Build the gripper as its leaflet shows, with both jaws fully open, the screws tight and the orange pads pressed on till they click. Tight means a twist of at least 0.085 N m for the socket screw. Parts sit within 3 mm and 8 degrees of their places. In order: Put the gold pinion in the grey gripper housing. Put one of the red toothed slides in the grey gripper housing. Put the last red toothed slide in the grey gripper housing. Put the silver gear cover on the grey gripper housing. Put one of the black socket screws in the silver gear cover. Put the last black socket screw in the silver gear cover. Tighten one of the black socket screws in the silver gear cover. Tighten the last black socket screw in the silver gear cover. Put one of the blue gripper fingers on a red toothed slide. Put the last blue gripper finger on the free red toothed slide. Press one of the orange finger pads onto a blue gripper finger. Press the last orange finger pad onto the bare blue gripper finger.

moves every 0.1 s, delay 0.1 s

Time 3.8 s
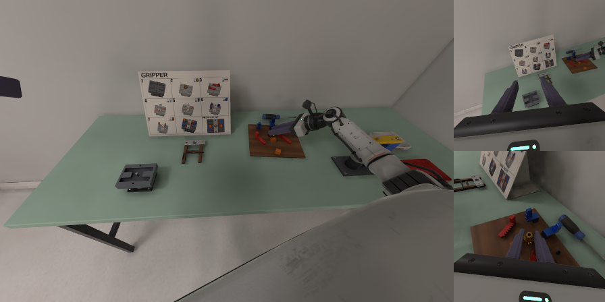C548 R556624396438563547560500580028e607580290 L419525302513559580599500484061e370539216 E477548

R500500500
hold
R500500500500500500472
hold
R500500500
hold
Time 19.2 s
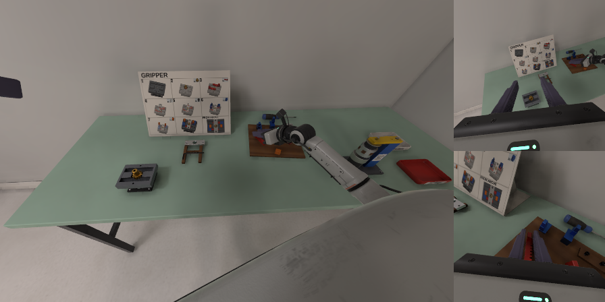C548 R537624393460558571587500549013e601593280 L419525302513559580599500484061e370539216 E477548

hold
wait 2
R493490496500498500500
R485481490500496500500
R472481481500493500500
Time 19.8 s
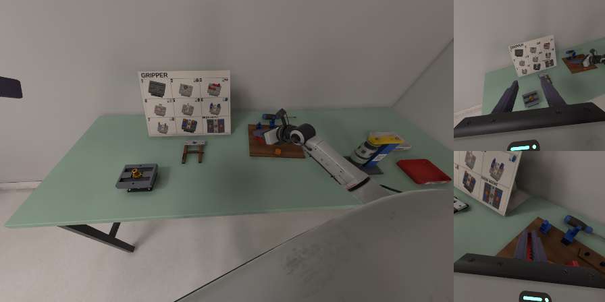C548 R536623392459557571586500550010e601593280 L419525302513559580599500484061e370539216 E477548

R461486474500491500500
R457488472500490500500
R456488471499489500500
R456488471499489500500
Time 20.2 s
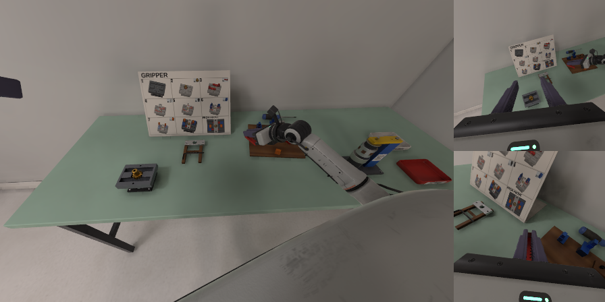C548 R521616382451558565580499560010e599593281 L419525302513559580599500484061e370539216 E477548

R456488471500489500500
R455489472500489501500
R455489472500489501500
R455490472500489500500
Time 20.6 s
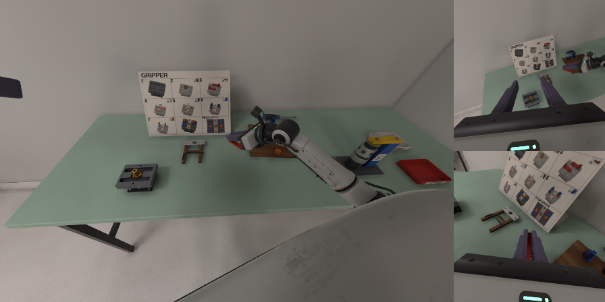C548 R501610370441558556569499572010e594595284 L419525302513559580599500484061e370539216 E477548

R455491473500489500500
R455492473500488500500
R454492473499488500500
R454493474499489500500
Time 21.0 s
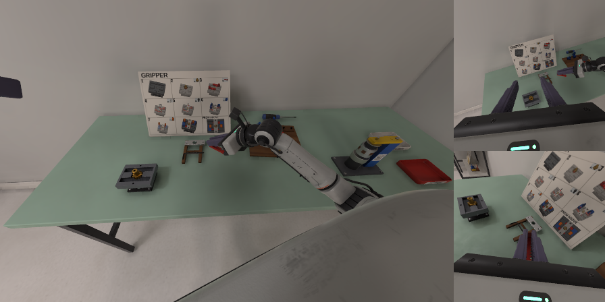C548 R481606358432558546556499583010e584597289 L419525302513559580599500484061e370539216 E477548

R454493475500489500500
R454494475500488501500
R453495476500488501500
R453496477500488500500
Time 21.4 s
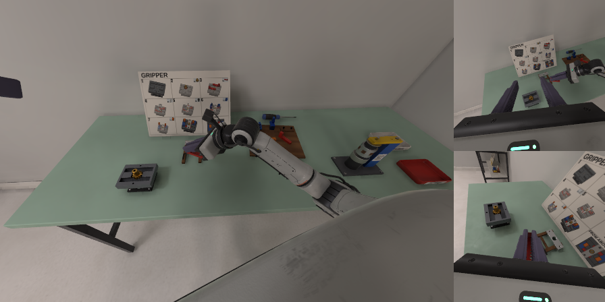C548 R460603346425558533540500592010e571597295 L419525302513559580599500484061e370539216 E477548

R453496477500489500500
R452497477500489500500
R452498478500488500500
R453499479500488500500
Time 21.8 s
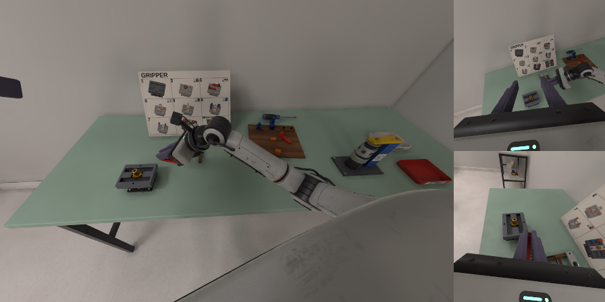C548 R439602336421558519523500597010e555595299 L419525302513559580599500484061e370539216 E477548

R453499480500488501500e461490502
R453500480500489501500
R455503481500489500500
R464507485500491500500
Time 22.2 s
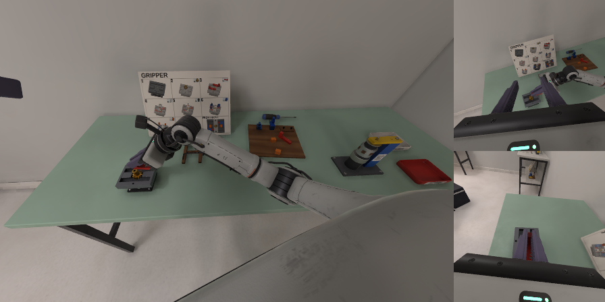C548 R417602327419558504505500600010e538590301 L419525302513559580599500484061e370539216 E477548

R474513490500494500500
R486516495500497501500
R495517498
R500511500
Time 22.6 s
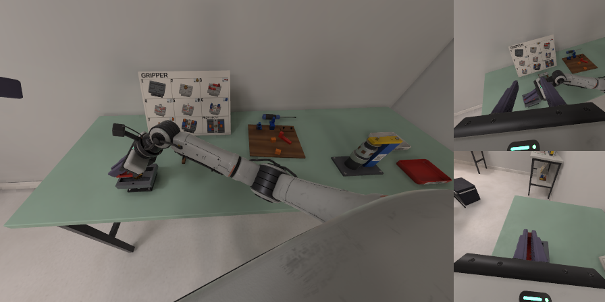C548 R405607322419558496494500600010e528587300 L419525302513559580599500484061e370539216 E477548

hold
hold
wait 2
R500501500
R500504500
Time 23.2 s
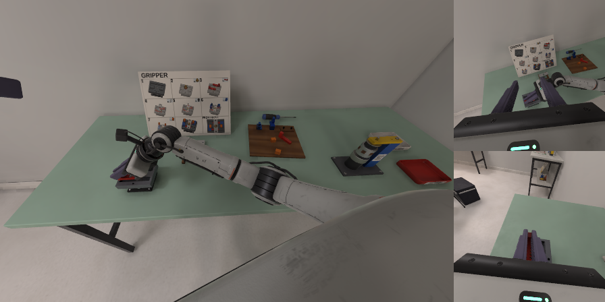C548 R405610322419558496495500600010e528588299 L419525302513559580599500484061e370539216 E477548

R500505500500499500500
R500504499
R500503499
R500503500
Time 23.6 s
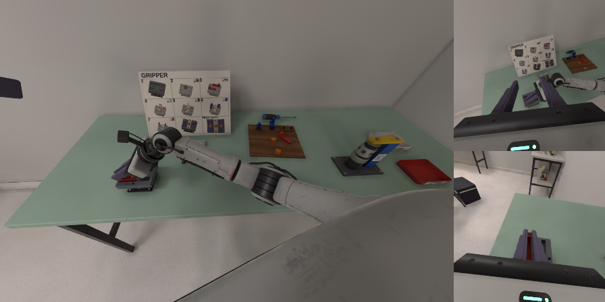C548 R405611322419558495494500600010e529588299 L419525302513559580599500484061e370539216 E477548

R500503501
R500503500
R501505500
R500505500
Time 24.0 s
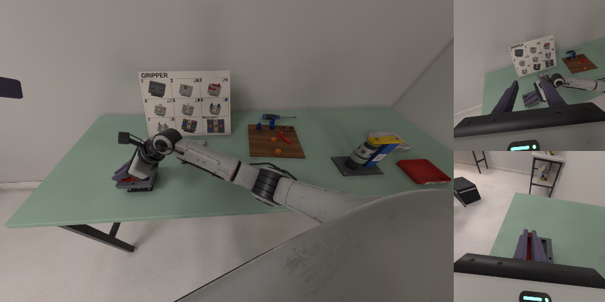C548 R405613322419558495494500600010e529588299 L419525302513559580599500484061e370539216 E477548

R500505501
R500505501
R500505501
hold
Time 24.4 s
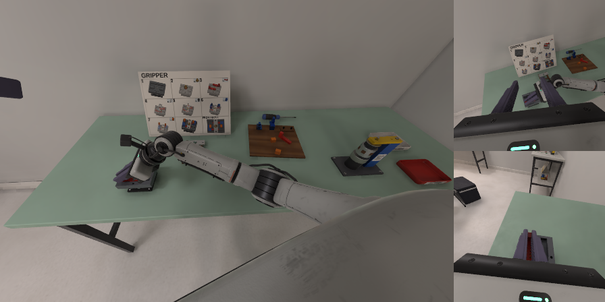C548 R405615322419558495494500600010e529589298 L419525302513559580599500484061e370539216 E477548

hold
R500501501
R500500501500500500514
R500500501500500500509
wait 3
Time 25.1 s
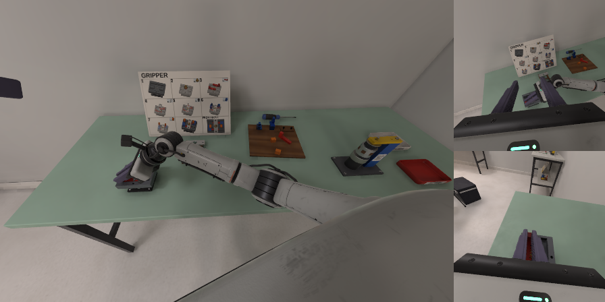C548 R405615322418558495494500600019e529589298 L419525302513559580599500484061e370539216 E477548

hold
hold
R500500499
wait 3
R501486501
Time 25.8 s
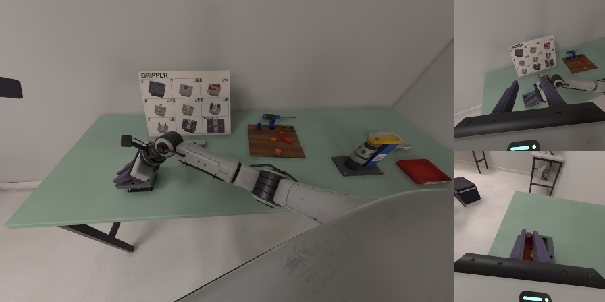C548 R405615322418558495494500600019e529589298 L419525302513559580599500484061e370539216 E477548

R505472503500501500504e501495506
R517468511500505500500e511498508
R530470520500508500509e521501510
R538472525500509499500e526501511
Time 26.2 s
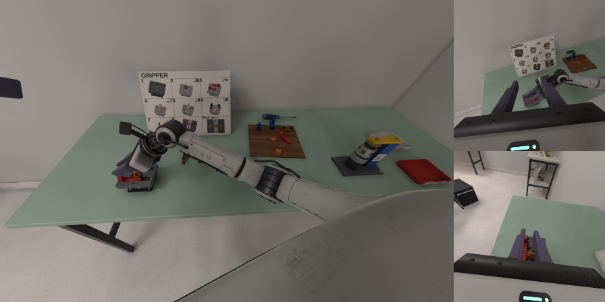C548 R410604325418558499499500600028e531588300 L419525302513559580599500484061e370540216 E477548

R540475526500509499504
R540475526500510500500
R541475527499510500505
R541476527499510500500
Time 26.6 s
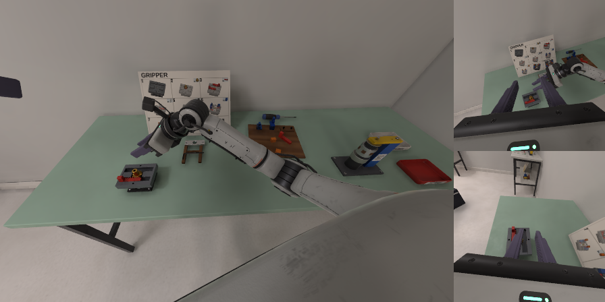C548 R428592337419558512514500599037e543588305 L419525302513559580599500484061e370539216 E477548

R540475527500510500504
R541475527500510500500e521494507
R541475527500509499505
R541476527500509499500
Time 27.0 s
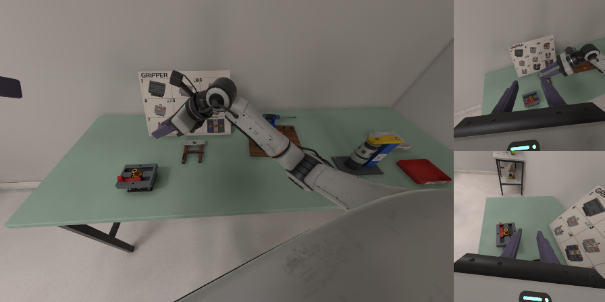C548 R447581348422558524529500596046e554586308 L419525302513559580599500484061e370539216 E477548

R541475527500510500504
R541475526500510500500
R541475526500510499505
R541475527500510499500e515488506
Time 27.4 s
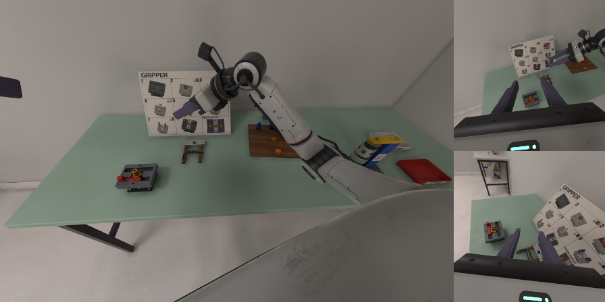C548 R465570360427558535543500590055e564581312 L419525302513559580599500484061e370539216 E477548

R540476526499510500503
R536479523500509500500
R532481520500508500500
R527485517500507499500
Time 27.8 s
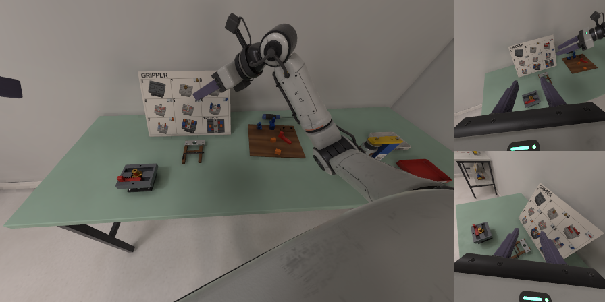C548 R482560371432559545555500583058e571575314 L419525302513559580599500484061e370539216 E477548

R521487514500505499500
R511493508500503500500
R503498502500501500505
R500500500
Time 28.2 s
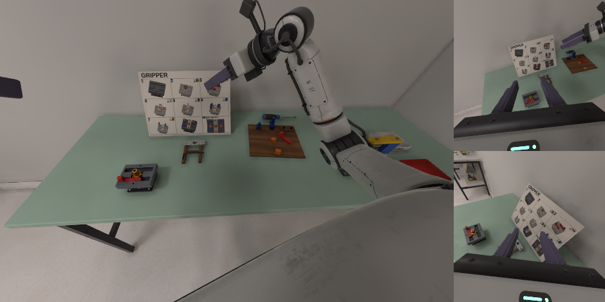C548 R489555376436559549561500580058e575572316 L419525302513559580599500484061e370539216 E477548

hold
hold
R500500500500500500497
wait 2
B500500499
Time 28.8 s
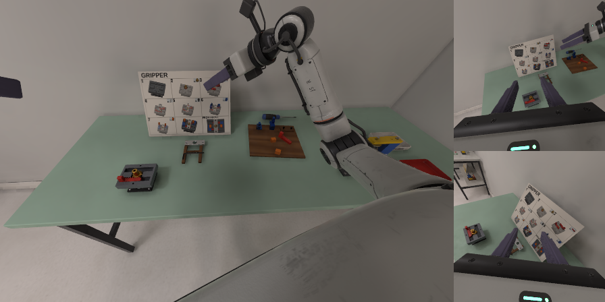C548 R489555376436559549560500580063e575571316 L419525302513559580599500484061e370539216 E477548

B500500495
B500500489
B500500483
B500500477
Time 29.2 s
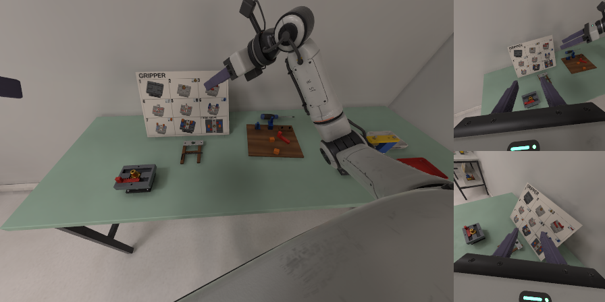C548 R489555376436559549561500580060e575571316 L419525302513559580599500484061e370539216 E477548

B500500472
R501500500 B500500467
L501500501 B500500462
B500500457
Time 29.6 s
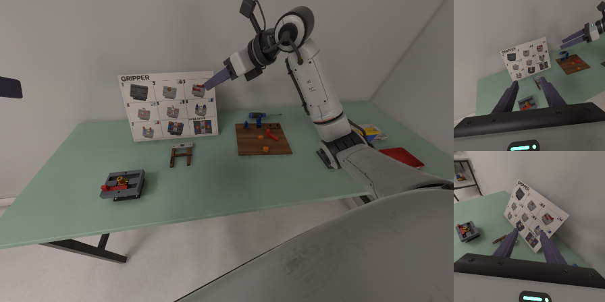C548 R490555376436559549560500580060e575571316 L419525302513559580599500484061e370539216 E477548

B500500452
B500500447
B500500442
R501500500 B500500438
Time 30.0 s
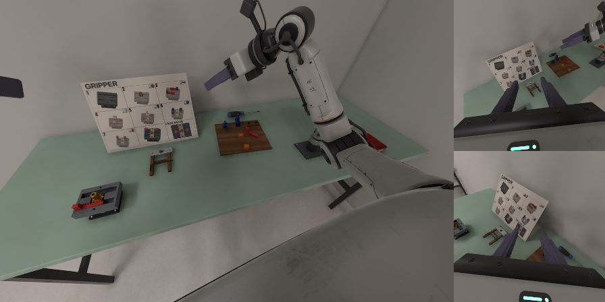C548 R490555375436559549560500580060e575571316 L419525303513559580599500484061e370539217 E477548

B500500435
B500500432
B500500428
B500500425
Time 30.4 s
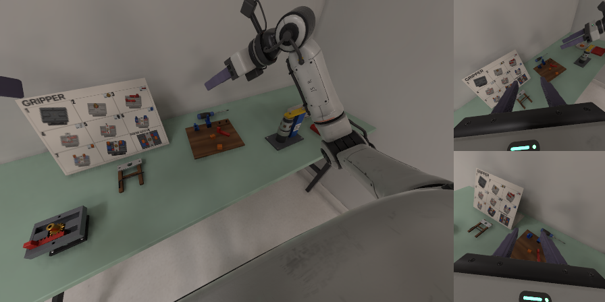C548 R490555375436559549560500580060e575571315 L419525303513559580599500484061e370539217 E477548

L501500500 B500500423
B500500421
B500500419
B500500418
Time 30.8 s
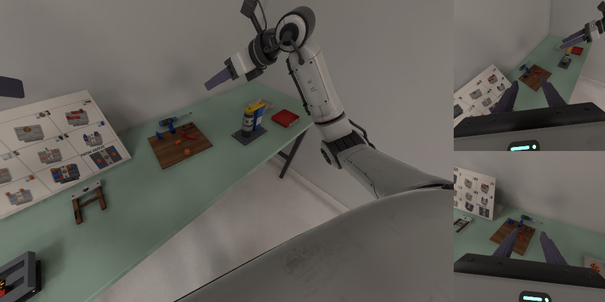C548 R490555375436559549560500580060e575571315 L420525303513559580599500484061e370539217 E477548

R501500500 B500500417
B500500417
B500500416
B500500416
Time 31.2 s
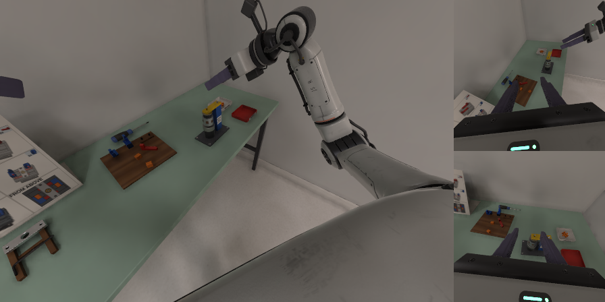C548 R490555375436559549560500580060e575572315 L420525303513559580599500484061e370539217 E477548

B500500417
B500500418
B500500419
B500500421
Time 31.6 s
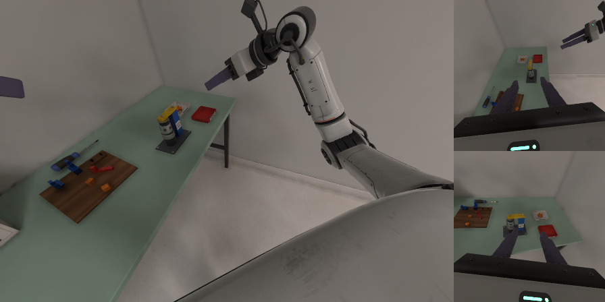C548 R490555375436559549560500580060e575572315 L420525303513559580599500484061e370539217 E477548

B500500424
B500500426
R499500500 B500500429
B500500432
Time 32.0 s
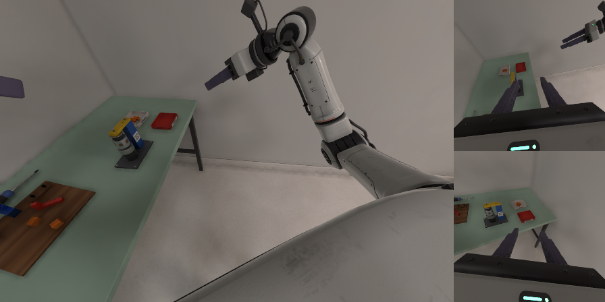C548 R490555375436559549560500580060e575572315 L420525303513559580599500484061e370539217 E477548

B500500435
B500500439
B500500444
B500500448
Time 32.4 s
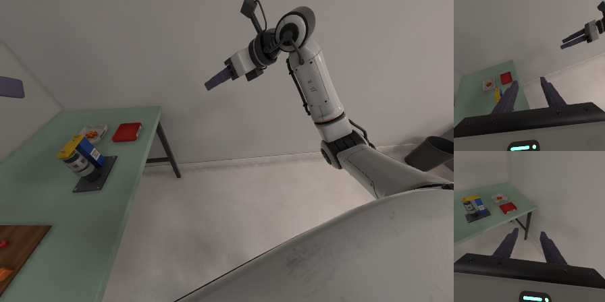C548 R490555375436559549560500580060e575571315 L420525303513559580599500484061e370539217 E477548

B500500452
R499500500 B500500457
L499500500 B500500462
B500500468
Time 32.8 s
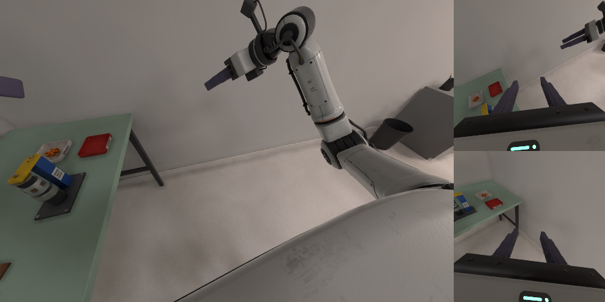C548 R490555375436559549560500580060e575571315 L420525303513559580599500484061e370539217 E477548

B500500473
L500500499 B500500478
R499500500 B500500484
L499500499 B500500490
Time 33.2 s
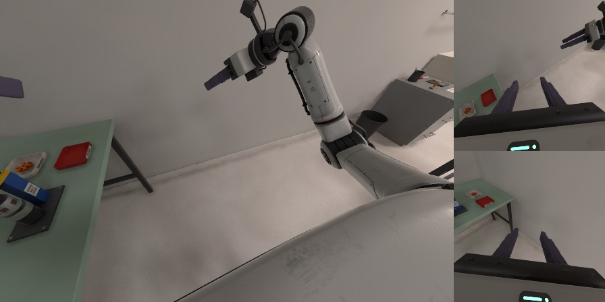C548 R490555375436559549560500580060e575571315 L419525303513559580599500484061e370539217 E477548

hold
hold
hold
hold
